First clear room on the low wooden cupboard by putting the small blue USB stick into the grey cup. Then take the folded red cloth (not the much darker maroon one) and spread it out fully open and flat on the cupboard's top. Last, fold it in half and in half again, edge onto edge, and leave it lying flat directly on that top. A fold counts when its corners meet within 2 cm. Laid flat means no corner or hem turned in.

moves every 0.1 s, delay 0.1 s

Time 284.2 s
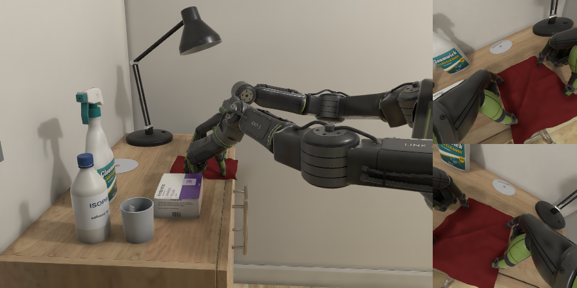C518 R495598515496598478401499512059t515496624i515597625m506543574r490540566l479539559e594566536 L493598482503594534599501489059t515504624i515403625m506457574r490459566l479461560e549553392

hold
R501499499t500501500
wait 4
Ri499500500 Lt500501500i500499500
R500500499 L500499499
L501500499
R501501498 L501501500
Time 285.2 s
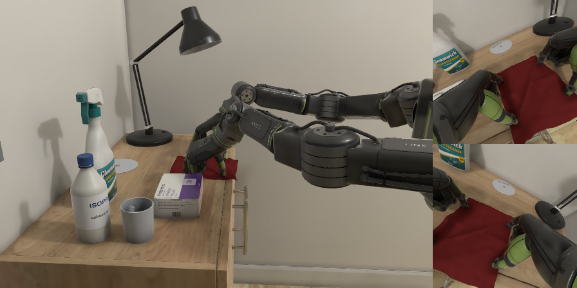C518 R495598516496598478401499512059t515496624i515597625m506543574r490540566l479539559e594566536 L493598481503594534599501489060t515505624i515402625m506457574r490459566l479461560e549553392

hold
R501501499t500501501 Lt500499500
hold
Ri501499500 Lt500498500
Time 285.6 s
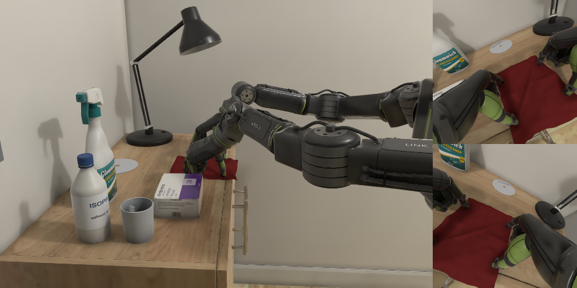C518 R495598515496598478401499512059t515496625i514597625m506543574r490540566l479539559e594566536 L493598482503594534599501489061t515505624i515402625m506457574r490459566l479461560e549554393

hold
Rt500502500i501497500
Rt500501500i500498500
Rt500499500i500501500 L501501500
Rt500498500i500504500 Li500499500
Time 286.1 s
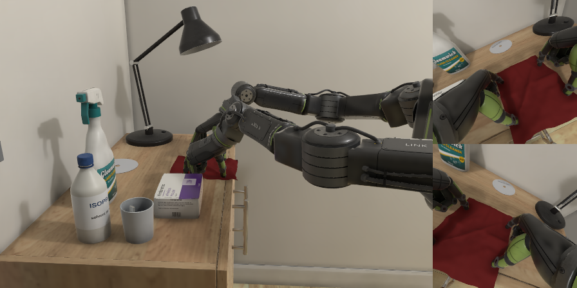C518 R495598515497598478401499512057t515497625i515595625m506543574r490540566l479539559e594566536 L493598482503594534599501489061t515505624i515402625m506457574r490459566l479461560e549554393

Lt500498501
Ri500502500
Rt500499499
hold
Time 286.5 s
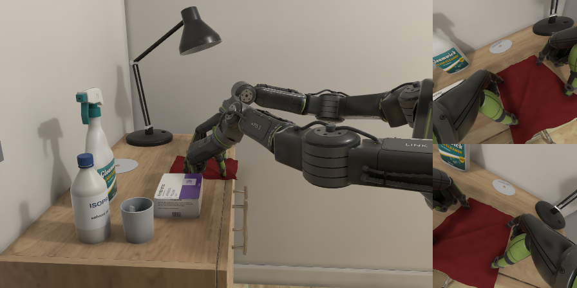C518 R495598515496598478401499512061t515496625i515599625m506543574r490540566l479539559e594566536 L493598482503594534599500489061t515505624i515401625m506457574r490459566l479461560e549554393

Li500501500
Rt499499500i499501500 Lt500499501i500499500
R500501499 Li500499500
hold
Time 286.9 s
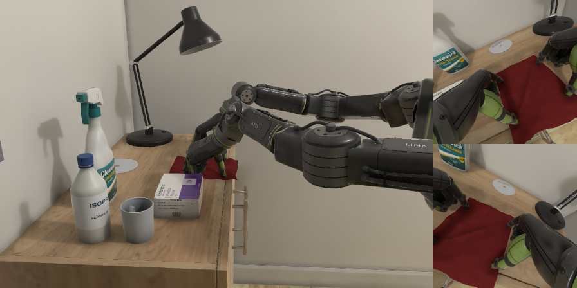C518 R495598515496598478401499512061t515495624i515599626m506543574r490540566l479539559e594566536 L493598482503594534599500489061t515505625i515400625m506457574r490459566l479461560e549554393

Lt499501500
Lt499498500i500505501
Lt499493501i500510502m500500497r500500498l500500498
Lt500487502i501515502r500500497
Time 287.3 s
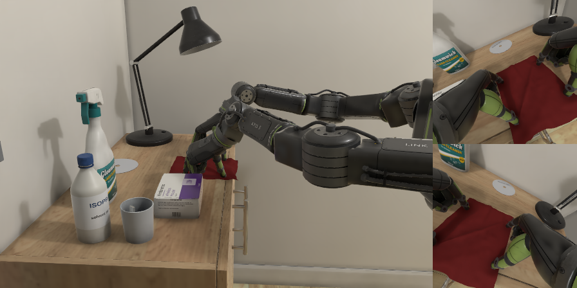C518 R494598515496597478401499512062t515494624i515599626m506543574r490540566l479539559e594566536 L493598482503594534599500489060t515505625i515402626m506457574r490459566l479461560e549554393

L501501499500500500500t500489502i500512502m500500497l501500497
Ri500500499 Li500507501m500500497r500500497
Lt499497500i500502500m500500497r500500497l501499498
Rt500503500i501497499 Lm500500497l500500498
